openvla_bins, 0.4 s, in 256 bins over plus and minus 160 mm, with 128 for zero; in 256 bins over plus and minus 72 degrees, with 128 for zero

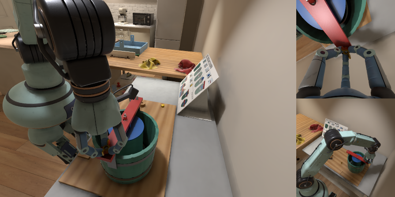R -102 116 320, -4 83 55, 27 54 -80, 12, tips 0 -13 146, 14 8 146, -11 6 146. Base. Camera 1295, 4 -83 -56

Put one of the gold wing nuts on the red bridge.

129 128 129 125 199 176 0 128 128 128 128 128 128 128 128 128 128 128 128
